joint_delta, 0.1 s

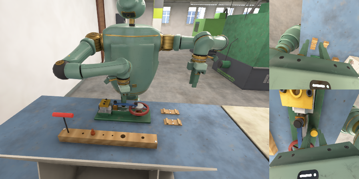R joints 78 27 -85 121 -146 117 133, 353 -68 62, 0 0 -100, -98 -18 0, 24. L joints 103 69 -88 125 136 -117 -4, 383 301 183, 0 0 -100, 99 -17 0, 34. Torso joints 345. Base. Camera 982 -75 473, -88 10 -46, 10 99 2

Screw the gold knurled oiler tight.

R478500522498474528609492 L500499500500500500501500 B500500500
